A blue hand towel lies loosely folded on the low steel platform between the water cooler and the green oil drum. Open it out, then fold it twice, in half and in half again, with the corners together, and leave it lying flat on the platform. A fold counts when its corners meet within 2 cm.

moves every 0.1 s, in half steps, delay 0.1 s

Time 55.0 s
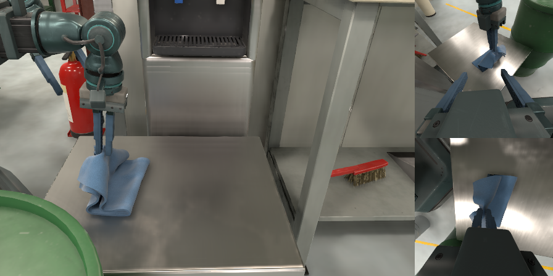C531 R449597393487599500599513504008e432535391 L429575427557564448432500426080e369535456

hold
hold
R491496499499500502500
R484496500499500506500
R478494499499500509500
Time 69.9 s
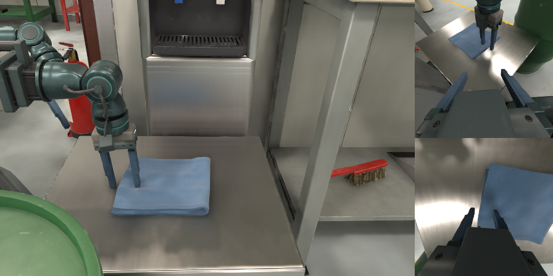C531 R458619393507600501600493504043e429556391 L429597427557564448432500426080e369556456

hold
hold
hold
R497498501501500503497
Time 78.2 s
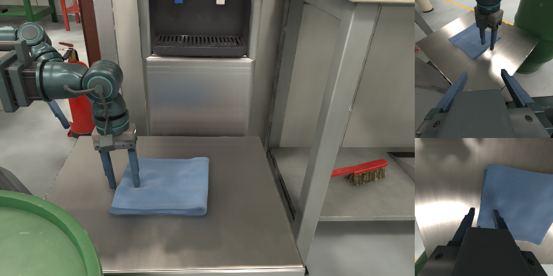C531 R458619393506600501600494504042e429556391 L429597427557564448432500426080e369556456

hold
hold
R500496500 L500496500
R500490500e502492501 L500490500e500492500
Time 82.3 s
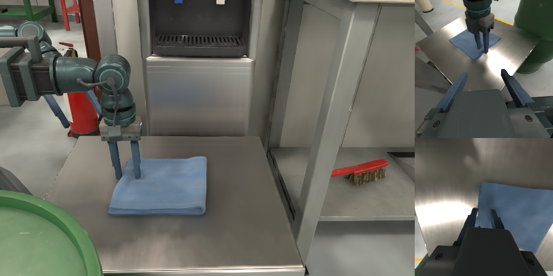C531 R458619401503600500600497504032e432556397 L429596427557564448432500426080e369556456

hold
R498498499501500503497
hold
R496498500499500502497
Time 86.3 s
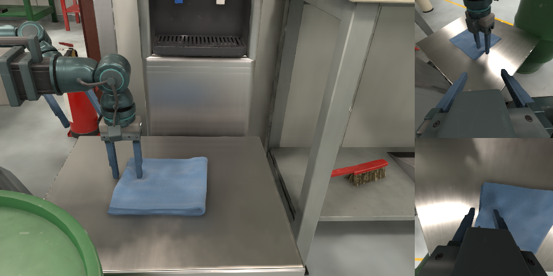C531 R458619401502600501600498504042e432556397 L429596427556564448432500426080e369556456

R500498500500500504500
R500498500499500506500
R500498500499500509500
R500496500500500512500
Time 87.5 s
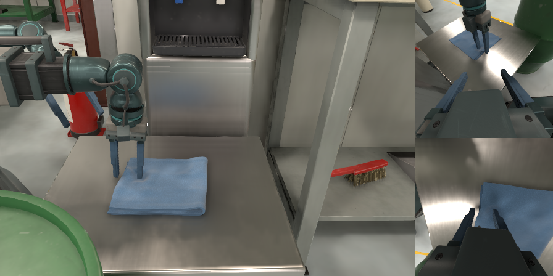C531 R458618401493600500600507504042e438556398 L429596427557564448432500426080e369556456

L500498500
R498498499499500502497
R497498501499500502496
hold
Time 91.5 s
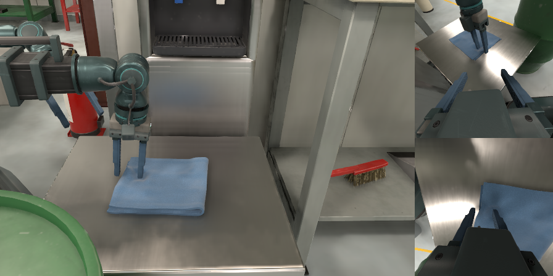C531 R459618401488599499599512504038e442556399 L429596427557564448432500426080e369556456

hold
R495498501502500508497
hold
R493498500500500507497
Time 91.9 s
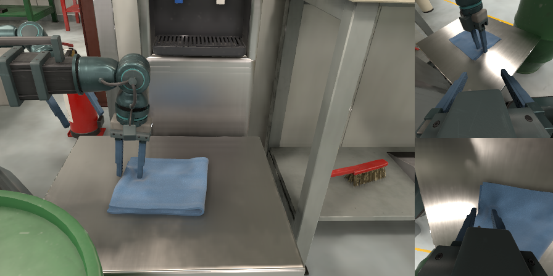C531 R459618401488599500599512504032e442556398 L429596427557564448432500426080e369556456

hold
R493498500500500507497
hold
hold
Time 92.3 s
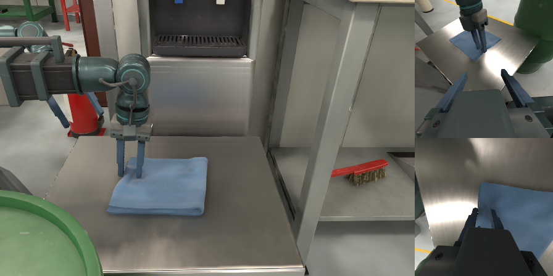C531 R459618402488599500599512504029e442556398 L429596427557564448432500426080e369556456

hold
R493498500500500507497
hold
R493498500499500506497
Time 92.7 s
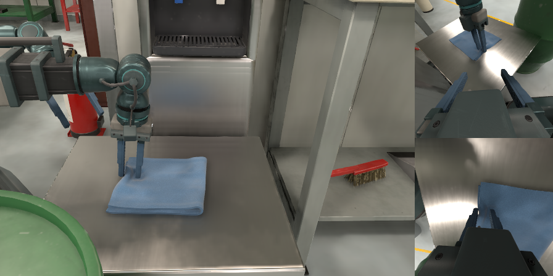C531 R459618402487599500599513504027e442556398 L429596427557564448432500426080e369556456

hold
hold
hold
R493498500500500504497
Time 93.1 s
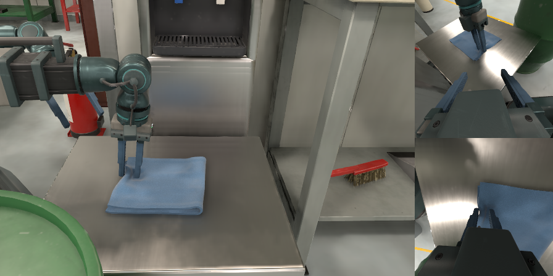C531 R459618402487599500599513504021e442556399 L429596427557564448432500426080e369556456

hold
R496498500500500504497
R496498500
hold
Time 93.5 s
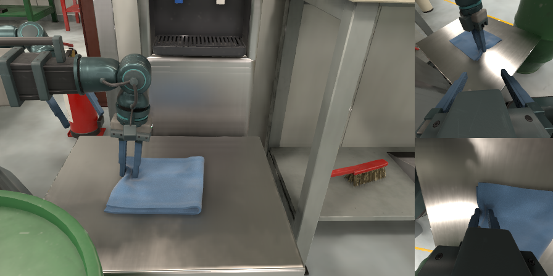C531 R458618402486599499599514504019e442556399 L429596427557564448432500426080e369556456

hold
hold
hold
R496498500501500503505
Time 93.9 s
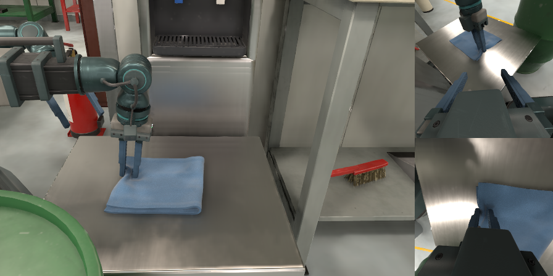C531 R458618402486599499599514504019e442556399 L429596427557564448432500426080e369556456

hold
hold
hold
R496498500500500504505
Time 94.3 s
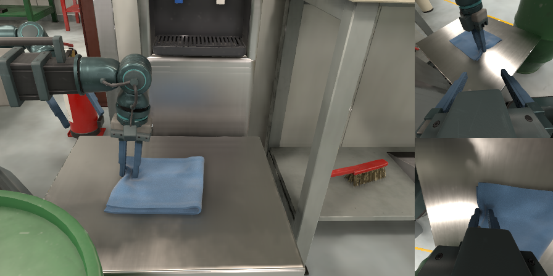C531 R458618402486599500599514504023e442556398 L429596427557564448432500426080e369556456

R500498500501500503497
hold
hold
R498498499499500502511
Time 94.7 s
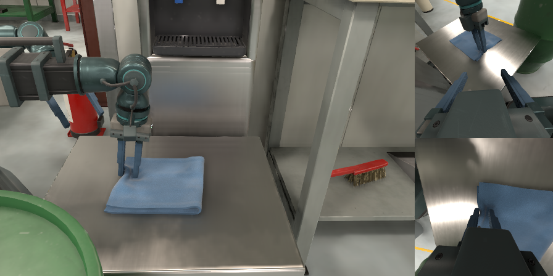C531 R458618402486599500599514504020e443556398 L429596427557564448432500426080e369556456

hold
hold
R497498501
hold
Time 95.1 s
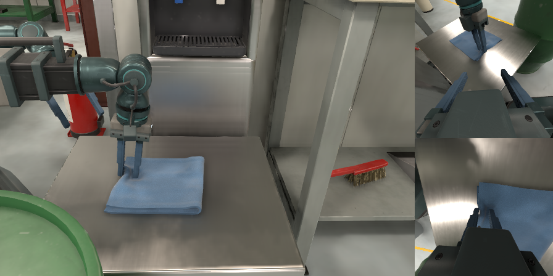C531 R457618402486599500599514504032e442556398 L429596427557564448432500426080e369556456

hold
R502500501499500502514
hold
hold
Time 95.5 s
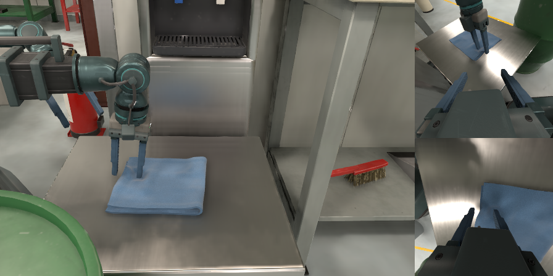C531 R457618402486599499599514503044e442556399 L429596427557564448432500426080e369556456

hold
hold
hold
R504498500 L500498500
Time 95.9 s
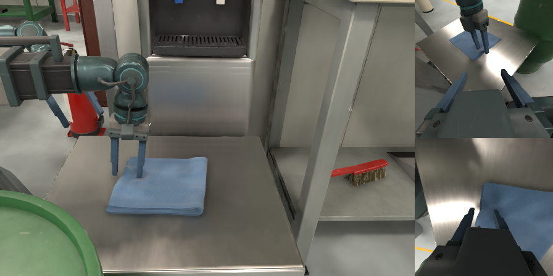C531 R457618402487599499599513503044e441556399 L429596427557564448432500426080e369556456

R504492500 L500492500
R503486499 L502488501
R501486498 L502488501
R500490500
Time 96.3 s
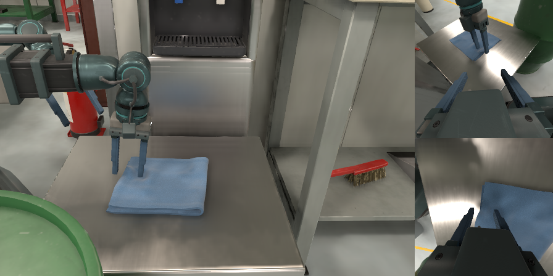C531 R458616401485599499599515503046e442554399 L429594427556564448432500426080e369554456

hold
hold
R498496508
R497496517
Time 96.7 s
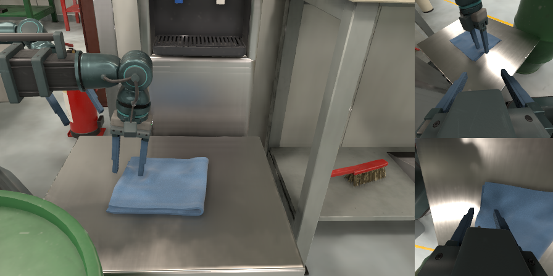C531 R458616403485599499599515504046e443554399 L429594427556564448432500426080e369554456

R497498521
R498498520
hold
R500498504
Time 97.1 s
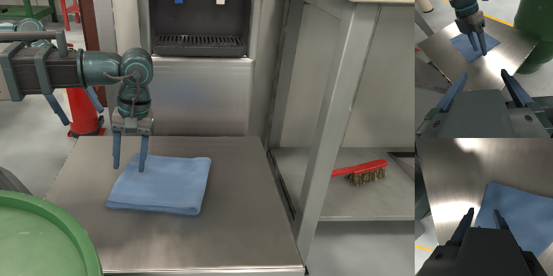C531 R458616406485599499599515504046e443554402 L429594427556564448432500426080e369554456

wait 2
R498496499 L498496499
R498490499e501492498 L498490499e500492500
R498480499e501482498 L498480499e500482500
R500476500e501478498 L500476500e500478500
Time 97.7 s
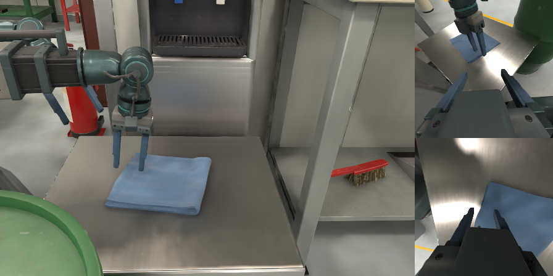C531 R458614406485599499599515503046e443552402 L429592427556564448432500426080e369552456

R500482500e501486498 L500482500e500486500
hold
hold
hold
hold
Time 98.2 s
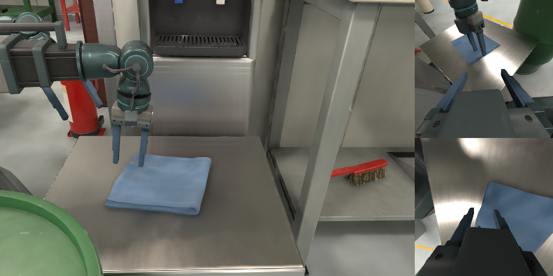C531 R458613406485599499599515503046e443550402 L429591427556564448432500426080e369550456

R500498504500508500500
R501498510501516498500
R504498514501522498500
R504498514501524498500
R502498513499524497500
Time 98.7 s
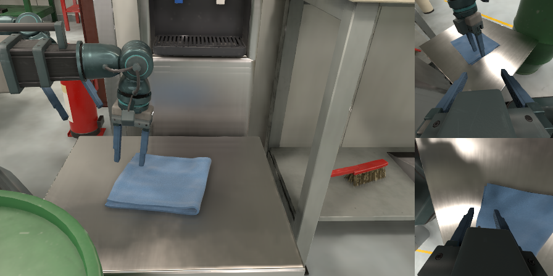C531 R458613408486599502599515492046e443550403 L429591427556564448432500426080e369550456

R501498510499520497500
R501498505500512500500
R501498503
hold
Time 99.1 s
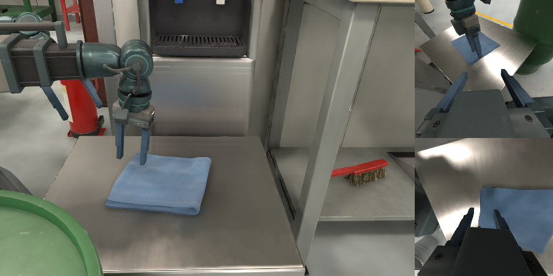C531 R459613409486599503597514480046e443550403 L429591427556564448432500426080e369550456

hold
R500502500 L497502501
R500514500e498516499 L497514501e500516500
R498526499e497528501 L500526500e500528500
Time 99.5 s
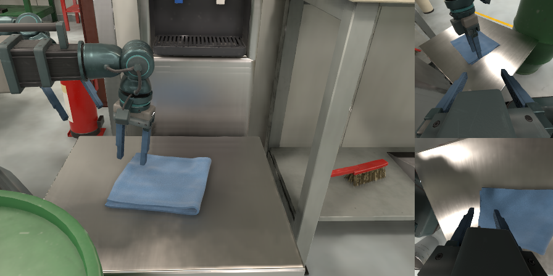C531 R459615410486599503597514480046e443552403 L429593427556564448432500426080e369552456

R497528501e497530501 L500528500e502530501
R500516500e497520501 L500516500e500520500
R500504500
L500500500
